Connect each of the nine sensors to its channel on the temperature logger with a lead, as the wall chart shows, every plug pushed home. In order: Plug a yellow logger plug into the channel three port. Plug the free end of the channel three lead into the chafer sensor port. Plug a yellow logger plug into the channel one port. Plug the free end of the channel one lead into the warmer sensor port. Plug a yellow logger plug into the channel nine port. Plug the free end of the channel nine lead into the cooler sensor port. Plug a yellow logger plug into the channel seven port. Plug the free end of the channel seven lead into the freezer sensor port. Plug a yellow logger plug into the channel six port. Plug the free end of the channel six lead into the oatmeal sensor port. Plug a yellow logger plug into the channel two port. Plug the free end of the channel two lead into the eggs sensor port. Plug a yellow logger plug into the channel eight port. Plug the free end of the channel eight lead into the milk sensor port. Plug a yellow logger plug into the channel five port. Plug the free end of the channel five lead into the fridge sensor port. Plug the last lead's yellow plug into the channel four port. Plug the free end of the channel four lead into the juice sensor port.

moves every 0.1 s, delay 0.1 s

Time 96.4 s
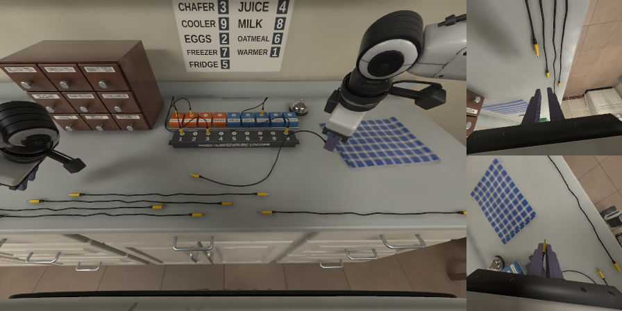C550 R559582328518594528432532434009e614515275 L362593304429571499501500400017e364526248 E500550

R468495507510511512500
R467494507510511512500e493496506
R466494506511510512500
R465494506511510512500
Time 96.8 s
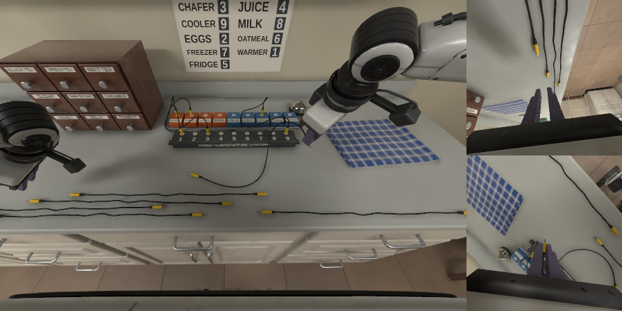C550 R546580331508592539419528449009e611514277 L362593304429571499501500400017e364526247 E500550

R465495507511510512500
R466495510511511513500
R469496514510511513500
R472497519510510512500
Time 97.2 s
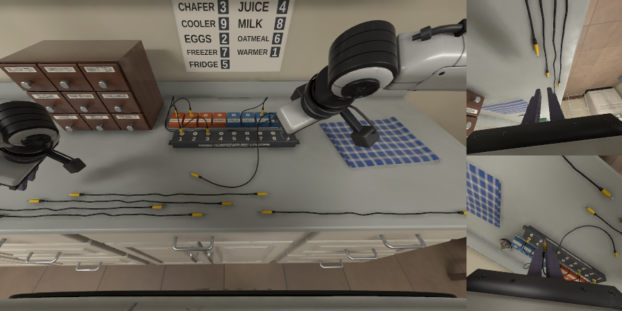C550 R529577335498584555406518470009e604516283 L362593304429571499501500400017e364526248 E500550

R479497525511510512500e488504510
R485497530511510512500
R493500535510509511500
R499506539508508509500
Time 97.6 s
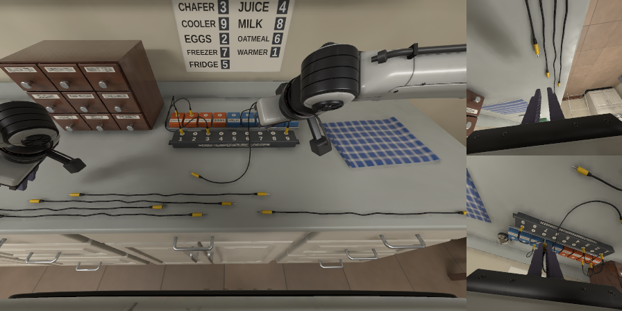C550 R522577348494574567401504486009e600519288 L362593304429571499501500400017e364526248 E500550

R501517536505505505500
R501526529e493515507
R500530518e496515505
R501529508e498514503
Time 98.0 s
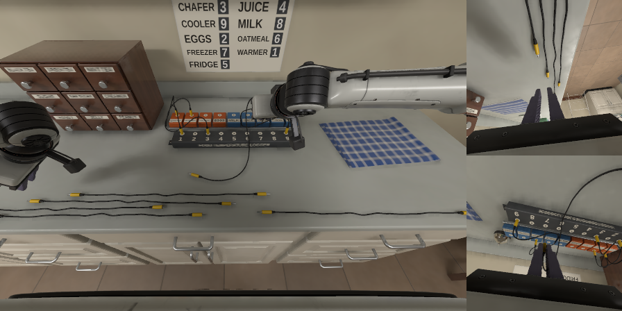C550 R522586361494570571400500491009e597526290 L362593304429571499501500400017e364526247 E500550

R501523502
R501516501
R501510500500500500500
R500506499
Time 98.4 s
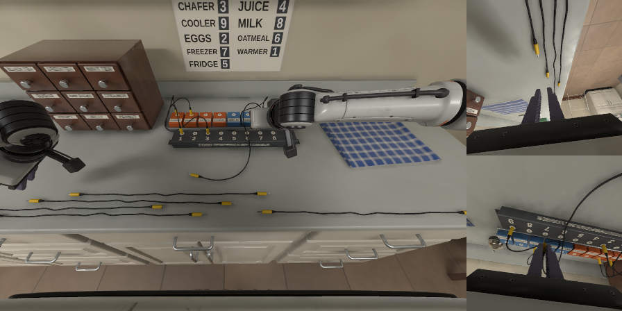C550 R522594362494570571400500491009e597530291 L362592304429571499501500400017e364526247 E500550

R500503499
R500501500
hold
hold
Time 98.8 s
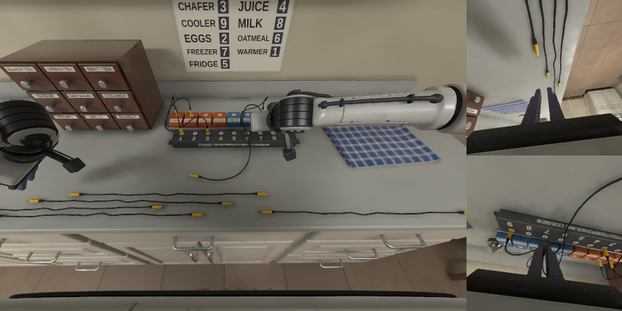C550 R522594362494570571400500491009e597530291 L362592304429571499501500400017e364526247 E500550

R500500500
hold
hold
hold
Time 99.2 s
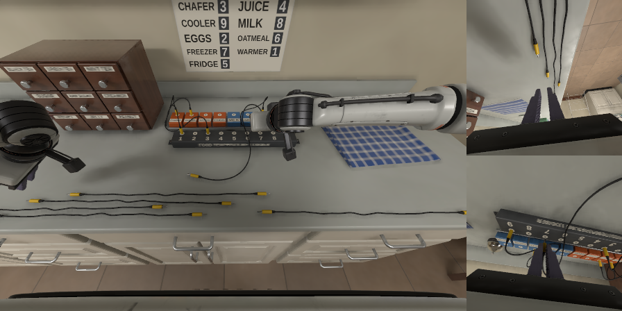C550 R522594362494570571400500491009e597530291 L362592304429571499501500400017e364526247 E500550

R500502500
R501504499
R501505499
R501505500
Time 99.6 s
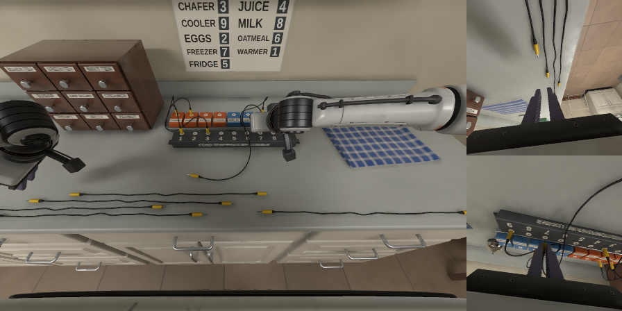C550 R523596361494570571400500491009e597531291 L362592304429571499501500400017e364526247 E500550

R500505500
R500505500
R500504500
hold
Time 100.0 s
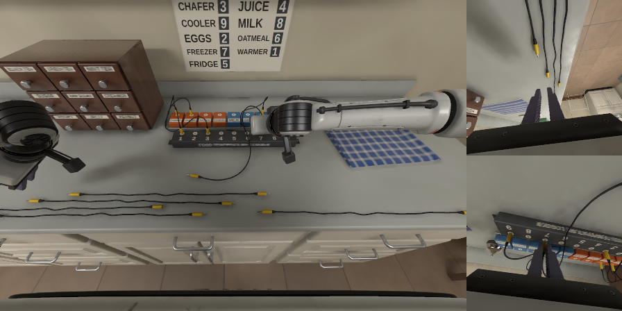C550 R523597362493570571400500491009e597532291 L362592304429571499501500400017e364526248 E500550

hold
hold
R501506500
R501510500
